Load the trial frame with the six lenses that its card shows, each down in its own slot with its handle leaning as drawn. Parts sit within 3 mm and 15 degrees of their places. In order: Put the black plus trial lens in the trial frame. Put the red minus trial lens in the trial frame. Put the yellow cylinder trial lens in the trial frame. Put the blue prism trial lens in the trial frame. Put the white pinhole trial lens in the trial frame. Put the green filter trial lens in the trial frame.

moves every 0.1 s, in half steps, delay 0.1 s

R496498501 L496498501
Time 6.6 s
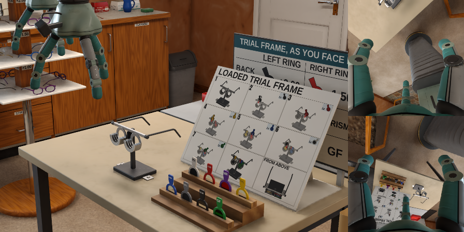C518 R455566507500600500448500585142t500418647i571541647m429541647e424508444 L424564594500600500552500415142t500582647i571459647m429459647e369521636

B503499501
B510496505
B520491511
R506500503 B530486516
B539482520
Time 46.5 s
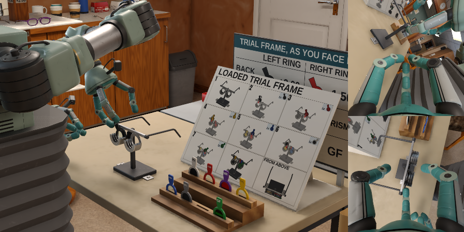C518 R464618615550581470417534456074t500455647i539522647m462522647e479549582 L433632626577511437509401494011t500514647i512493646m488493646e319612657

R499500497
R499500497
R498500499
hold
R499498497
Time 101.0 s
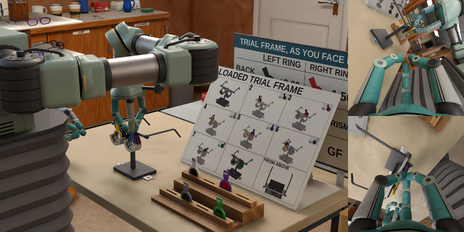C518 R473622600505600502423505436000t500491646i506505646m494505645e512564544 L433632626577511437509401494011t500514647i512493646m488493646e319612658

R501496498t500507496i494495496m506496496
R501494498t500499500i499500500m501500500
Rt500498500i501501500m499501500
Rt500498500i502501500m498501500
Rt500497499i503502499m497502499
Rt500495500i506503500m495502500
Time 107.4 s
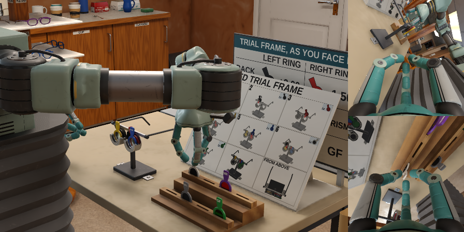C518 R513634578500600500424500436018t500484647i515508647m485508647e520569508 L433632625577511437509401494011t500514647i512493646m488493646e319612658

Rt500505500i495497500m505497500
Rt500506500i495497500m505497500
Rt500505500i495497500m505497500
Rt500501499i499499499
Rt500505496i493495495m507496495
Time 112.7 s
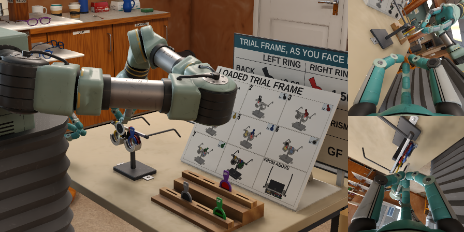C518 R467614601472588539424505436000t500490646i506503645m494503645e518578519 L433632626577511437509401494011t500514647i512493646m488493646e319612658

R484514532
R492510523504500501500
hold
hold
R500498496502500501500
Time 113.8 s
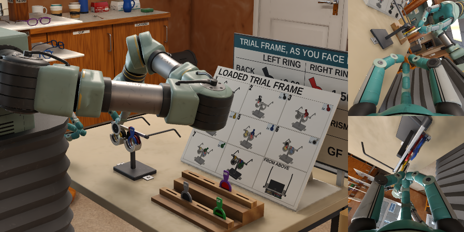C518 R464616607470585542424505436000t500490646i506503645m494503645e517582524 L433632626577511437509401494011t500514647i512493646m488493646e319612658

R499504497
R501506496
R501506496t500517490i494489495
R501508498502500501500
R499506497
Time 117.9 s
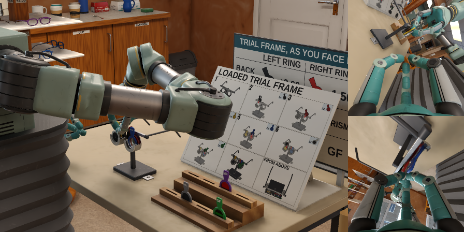C518 R464623607470586542423504436000t500490646i505504645m494504645e516587523 L433632626577511437509401494011t500514647i512493646m488493646e319612658

hold
R499498497499500497500
R498498499497500497500
R496496499497500497500
R496496499497500497500
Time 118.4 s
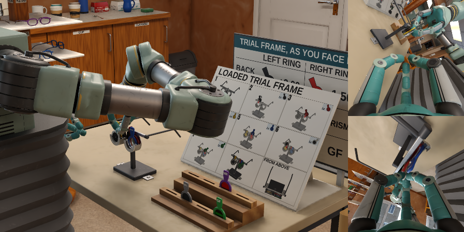C518 R464623608471587540423504436000t500490646i505504645m494504645e516585525 L433632626577511437509401494011t500514647i512493646m488493646e319612658

R496496499497500497500
hold
hold
hold
R499496497t500510495i490494493m510494493
R497494497t500503498i496498498m504498498
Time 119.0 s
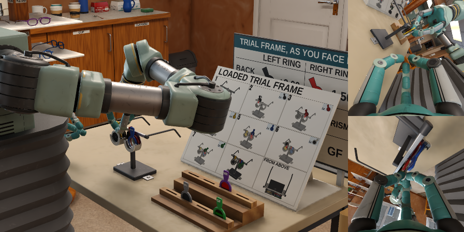C518 R464623608472588539424505436000t500490646i505504645m494504645e516584526 L433632626577511437509401494011t500514647i512493646m488493646e319612658

R497492497t500499500i501500500m499500500
Rt500498500i502501500m498501500
Rt500497500i503501500m497501500
hold
Rt500498500i502501500m498501500
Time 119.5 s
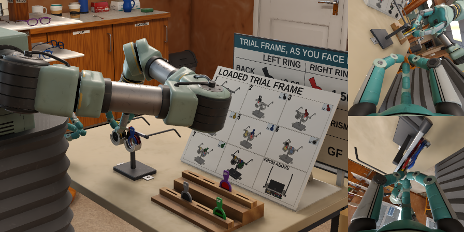C518 R463622608472588539424504436005t500487647i508505646m492505646e516584526 L433632626577511437509401494011t500514647i512493646m488493646e319612658

R501498498t500499500i502501500m498501500
Ri503501501m498501501
Ri503501501m498501501
R499492497m498501501
R499486497
R499480497
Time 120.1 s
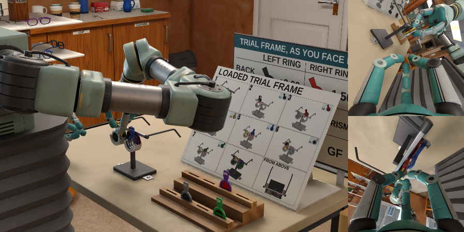C518 R464621608472588539424504436012t500485647i512507646m488507646e516584526 L433632626577511437509401494011t500514647i512493646m488493646e319612658

R501480498m499500500
R501484498
hold
Ri501500500
hold
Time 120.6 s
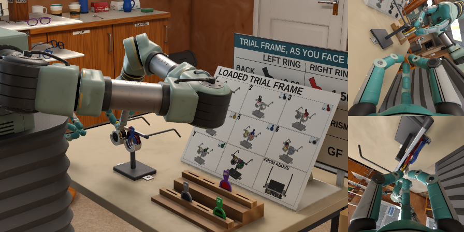C518 R464619608472588539424504436013t500485647i513507646m488507646e516582527 L433632626577511437509401494011t500514647i512493646m488493646e319612658

hold
R500492496t500493500i507504500m493504500
R501486496
R501482498
R501480498
R499480497t500499500
R501480496
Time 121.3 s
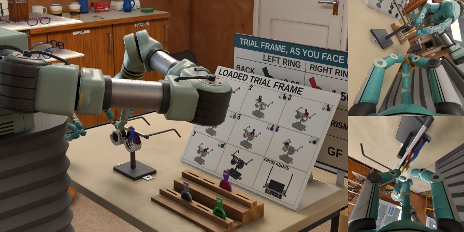C518 R464617608472588539424504436028t500479647i519511646m481511646e517581527 L433632626577511437509401494011t500514647i512493646m488493646e319612658

R509484486497500497500
R520488475491500495500
R530490464488500491500
R534490459485500490500
R538490454483500487500
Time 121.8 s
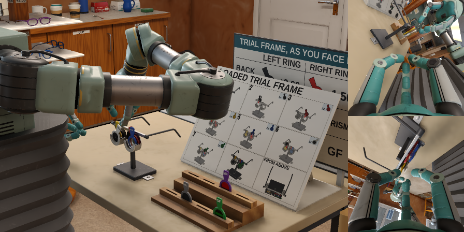C518 R468614604475590535424504436028t500478647i519511647m481511647e518577526 L433632626577511437509401494011t500514647i512493646m488493646e319612658

R541492451481500487500
R543492448480500486500
R545492446480500486500
R547494443478500485500
R550496440478500485500
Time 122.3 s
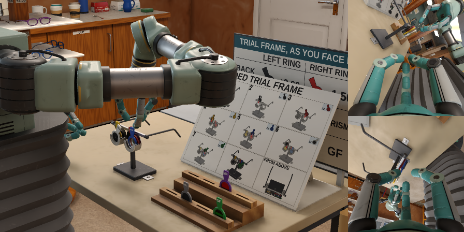C518 R477613594484596522424502435028t500478647i519511647m481511647e519569520 L433632626577511437509401494011t500514647i512493646m488493646e319612658

R552498434481502487500
R554500430487500489500
R555502426490500492500
R557502427493500495500
R560504424493500495500
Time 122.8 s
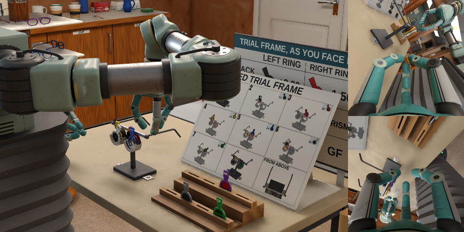C518 R490613578493599511424501435028t500478647i519511647m481511647e520562507 L433632626577511437509401494011t500514647i512493646m488493646e319612658

R561506420495500496500
R561510416495500496500
R561514416495500496500
R558516417493500495500
R558516419493500495500
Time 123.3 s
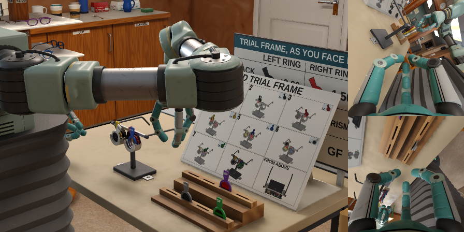C518 R502616563495600507424501435028t500478647i519511647m481511647e519562491 L433632625577511437509401494011t500514647i512493646m488493646e319612658

R556518425
R554518430495500496500
R550522435495500496500
R546526440495500496500
R542528445495500496500
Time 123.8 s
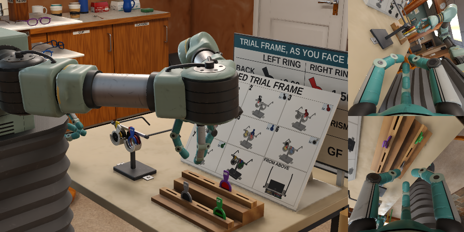C518 R514620547497600504424500435028t500478647i519511647m481511647e515563476 L433632625577511437509401494011t500514647i512493646m488493646e319612658

R538526450495500496500
R533526457495500496500
R527526461
R523530466
R521536472
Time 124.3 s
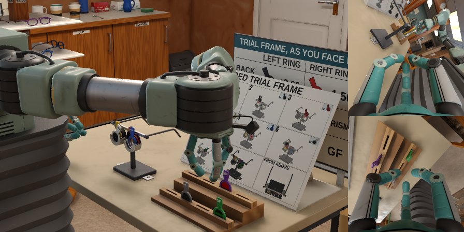C518 R522626538499600500424500435028t500478647i519511647m481511647e511565468 L434632625577511437509401494011t500514647i512493646m488493646e319612658

R517542477
R514542480
R507528486
hold
R499502497
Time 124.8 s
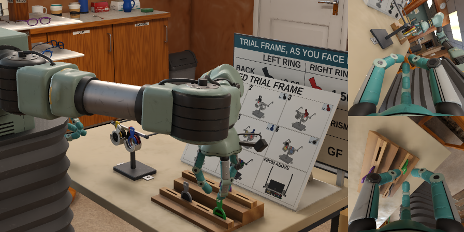C518 R525635533499600500424500435028t500478647i519511647m481511647e510568465 L434632625577511437509401494011t500514647i512493646m488493646e319612658

hold
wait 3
R497500501
R497504501
R497508501
R498512499
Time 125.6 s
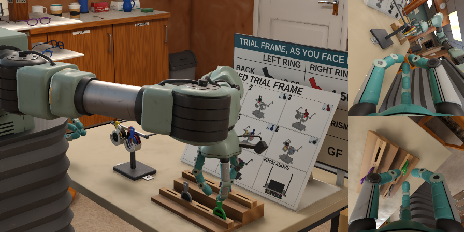C518 R525636533499600500424500435028t500478647i519511647m481511647e510568465 L434632625577511437509401494011t500514647i512493646m488493646e319612658

R498514499
R498514499
R500512500
R500508500
R500504500
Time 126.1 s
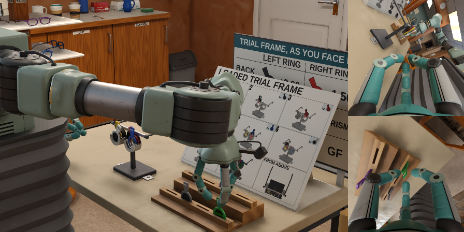C518 R525639533499600500424500435028t500478647i519511647m481511647e510569465 L434632625577511437509401494011t500514647i512493646m488493646e319612658

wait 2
R498498499
hold
Rt500505500i496498500m503498500
Rm504498500
Rt500505500i496498500m504498500
Rt500505500i496498500m504497500
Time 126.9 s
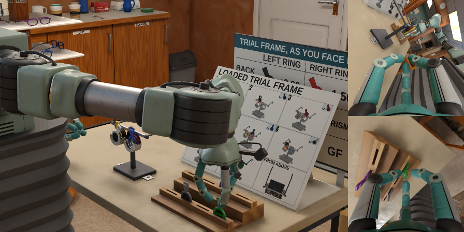C518 R525639534499600500424500435023t500481647i517510647m483510647e510570465 L434632625577511437509401494011t500514647i512493646m488493646e319612658

Rt500505500i496498500m504497500
Rt500505500i496498500m504497500
Rt500505500i495497500m505498500
Rt500505500i496497500m505498500
Rt500505500i495497500m505498500
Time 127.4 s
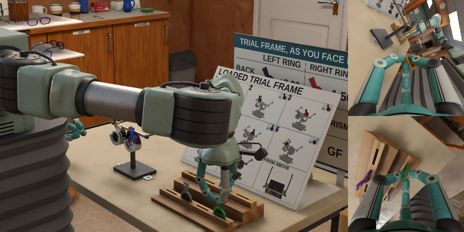C518 R525639534499600500424500435009t500489647i511507647m489506647e510570465 L434632625577511437509401494011t500514647i512493646m488493646e319612658

Rt500501499i499499499m501499499
Rt500506497i493496496m506495496
Rt500510494i487492492m512492492
Rt500514492i484490489m516490489
Ri488490491m513491491
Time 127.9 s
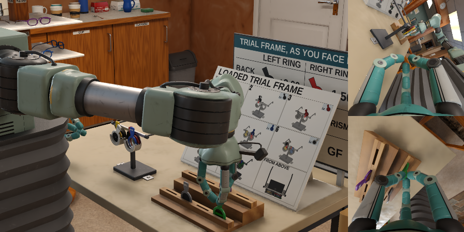C518 R525639534499600500424500435002t500491647i506505645m493505645e510570465 L434632625577511437509401494011t500514647i512493646m488493646e319612658

Rt500514492m512490492
Rt500513493m511490492
Ri490490492
hold
R498496499
R498488499
R498480499e502486505
R498472499t500514492i491489492m510489492
R498470499
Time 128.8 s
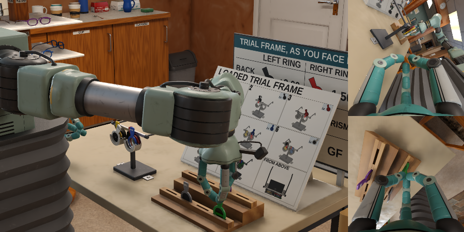C518 R525638534499600500424500435000t500491646i506505645m494505645e510568465 L434632625577511437509401494011t500514647i512493646m488493646e319612657

R496472499
R498470499
R498468499
R499468502i492489493m509489493
R492468505
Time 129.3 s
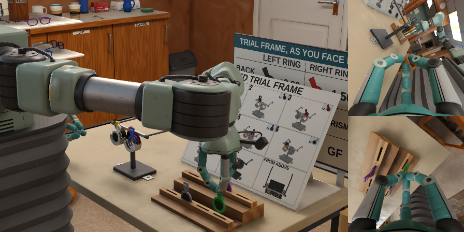C518 R526632534500600501424500435000t500491646i506505645m494505645e510566465 L434632625577511437509401494011t500514647i512493646m488493646e319612657

R485464512504500500500
R479458516506498500500
R476456519508498501500
R473458522510498502500t500515492i493488494m508489493
R469462525510498502500
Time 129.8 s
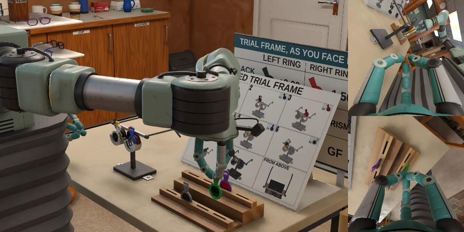C518 R523625536499600503424502435000t500491647i506504645m494504645e510564465 L434632625577511437509401494011t500514647i512493646m488493646e319612657

R465468530511500504500
R462474533511500506500t500514492i487492491m513492491
R459478540510500508500
R455480547510500508500
R450480554510500508500
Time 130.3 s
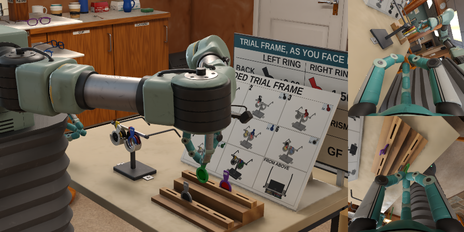C518 R516619543496599511425504435000t500491647i506505645m494505645e511564467 L434632625577511437509401494011t500514647i512493646m488493646e319612657

R447482557510500508500
R444484560511500510500
R443488562511500510500
R442490564511500510500e517502551 Le501502503
R442490564512500509500
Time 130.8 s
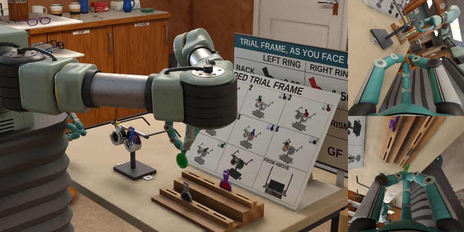C518 R504616557489598519424504435000t500491646i506505645m494505645e515564477 L434632625577511437509401494011t500514647i512493646m488493646e319612657

R442490564514500509500
R443490562515500512500
R444494558515500512500
R445494556515500512500
R446496555513500511500
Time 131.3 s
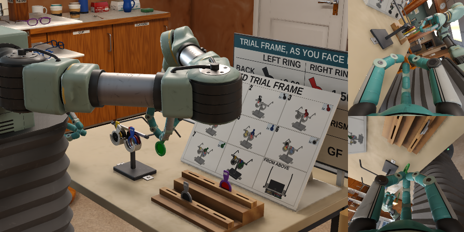C518 R493614570483595527424505435000t500491646i506505645m494505645e517566485 L433632625577511437509401494011t500514647i512493646m488493646e319612657

R448496553513500511500
R452496550513500511500
R454496549513500511500
R461498547513500511500
R466502547512500509500
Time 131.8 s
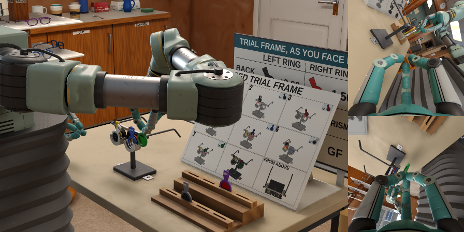C518 R481614582475590536424504436000t500491646i506505645m494505645e519571497 L433632625577511437509401494011t500514647i512493646m488493646e319612657

R473506545508500507500
R473510543507500505500
R477510538507500505500
R479510533
R486504520
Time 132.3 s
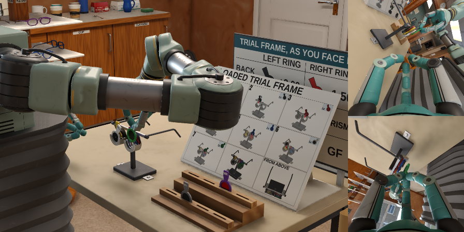C518 R476616592470586541423504436000t500491646i506505645m494505645e519576505 L433632626577511437509401494011t500514647i512493646m488493646e319612657

R492502510502500501500
hold
hold
hold
R501500498
R503502499503500499500
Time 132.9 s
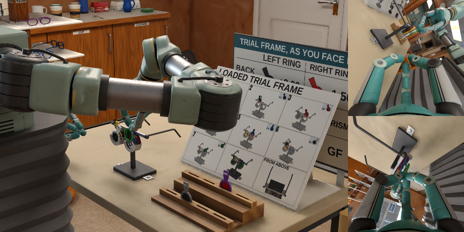C518 R474616595470586542423504436000t500491646i506505645m494505645e519576506 L433632625577511437509401494011t500514647i512493646m488493646e319612657

R503504499503502499500
R503506499503502499500t500513493i488490491m513490491
R501506498503502499500
R501508498
R500508500
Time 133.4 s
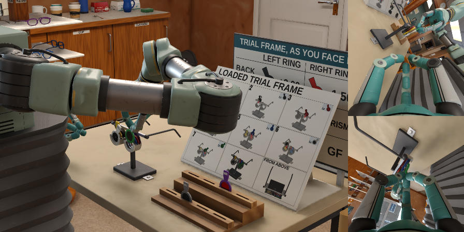C518 R475618595471585544423506437000t500491646i506505645m494505645e519578505 L433632626577511437509401494011t500514647i512493646m488493646e319612657

R500508500
R500506500
R499506497
hold
hold
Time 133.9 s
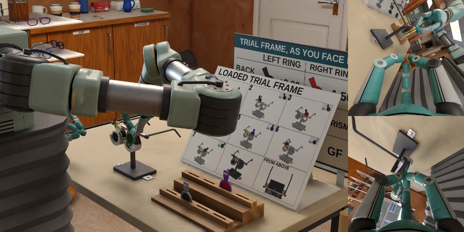C518 R475620595471585544423506437000t500491647i506505645m494505645e519579505 L433632626577511437509401494011t500514647i512493646m488493646e319612657

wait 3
R500500496
R500502496
hold
R499502497
R496502499
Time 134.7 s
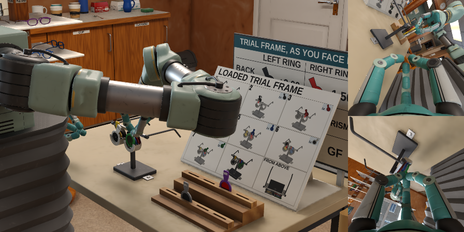C518 R475620595471585544423506437000t500491647i506505645m494505645e519579505 L433632625577511437509401494011t500514647i512493646m488493646e319612657

R496502499
R497502497499500497500
R499502497
R500502500
R500500500500500500500
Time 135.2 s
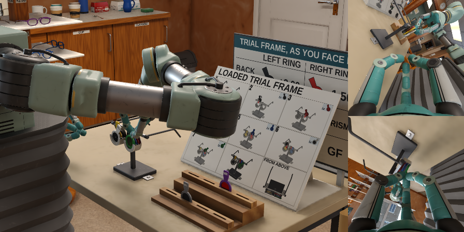C518 R475621595472586543423507437000t500491647i506505645m494505645e519579505 L433632626577511437509401494011t500514647i512493646m488493646e319612657

hold
hold
R498498499
R498500499
R498502499499500497500e502492507
hold
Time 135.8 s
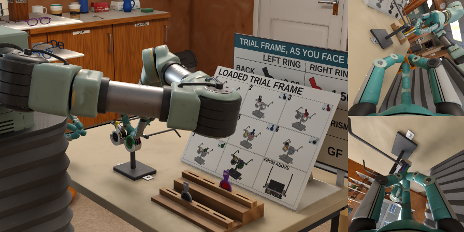C518 R475622595472586543423506437000t500491647i506505645m494505645e519580505 L433632625577511437509401494011t500514647i512493646m488493646e319612657

R498502499497500497500
hold
R498502499i487491491m513491491
R499502497498500499500
hold
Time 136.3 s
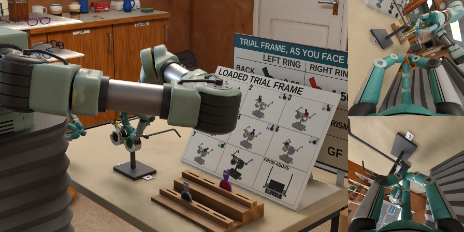C518 R475622595473587542423507437000t500491647i506505645m494505645e519578507 L433632625577511437509401494011t500514647i512493646m488493646e319612657

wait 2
R498498499t500507497i494495496m507496496
R498496499t500499500i499500500m501500500
Rt500498500i501501500m499501500
Rt500497500i502501500m498501500
Rt500497499i503501499m497501499
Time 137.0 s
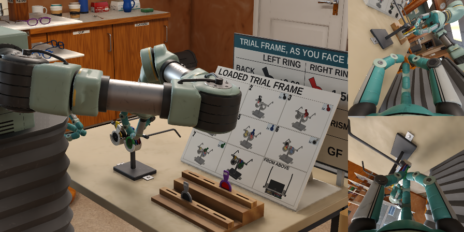C518 R475622595473587541423506437003t500489647i506506646m493505646e519578507 L433632625577511437509401494011t500514647i512493646m488493646e319612657

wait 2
Rt500499500i502501501m498501501
R499496497i503501501m498501501
Ri503501502m497501502
R499492497
R499488497
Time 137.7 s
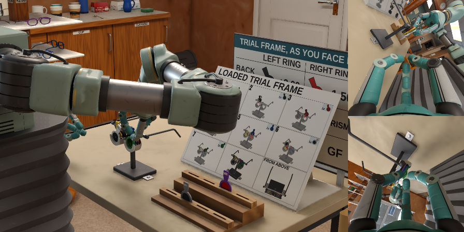C518 R475622595473587541423506437012t500485646i511507646m489507646e519578507 L433632625577511437509401494011t500514647i512493646m488493646e319612657

R499484497
R497482497
R497482497
R497484497
hold
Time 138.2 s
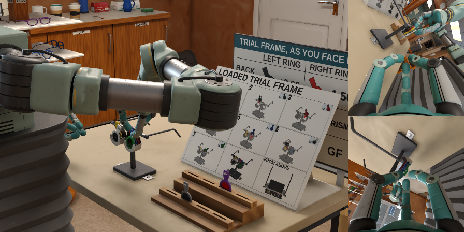C518 R475620595473587541423506437013t500485646i512508647m488507647e519576507 L433632626577511437509401494011t500514647i512493646m488493646e319612657

hold
hold
R499484497t500496500i504502500m496502500
R500470496t500487500i511506500m489506500
R501458492497500497500t500485500i514507500m487507500
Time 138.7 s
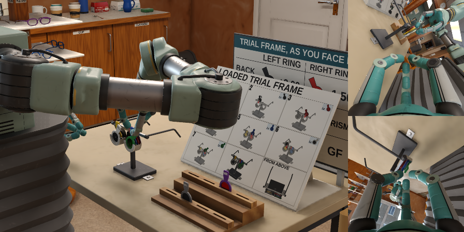C518 R475618595473587541423506437016t500484646i514509647m486508647e519576507 L433632626577511437509401494011t500514647i512493646m488493646e319612657

R503458486492500493500m489506500
R504458478485500490500i506503500
R505462470479500488500
R504464459476500485500
R505468451474500484500
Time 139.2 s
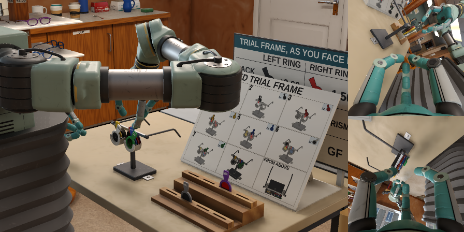C518 R476609590480593532423505436044t500470646i526515647m474515647e520565510 L433632626577511437509401494011t500514647i512493646m488493646e319612657

R504470444476500485500
R504474442477500487500
R504476442481500489500
R504480442483500489500
R504482442482500491500
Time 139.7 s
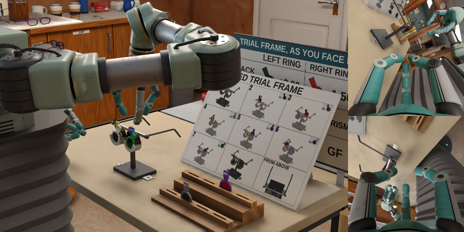C518 R477604579488598518423502436044t500470646i526515647m474515647e520557509 L433632626577511437509401494011t500514647i512493646m488493646e319612657

R504484444484500492500
R503486446486500493500
R503490452489500494500
R502494467493498495500
R500496483
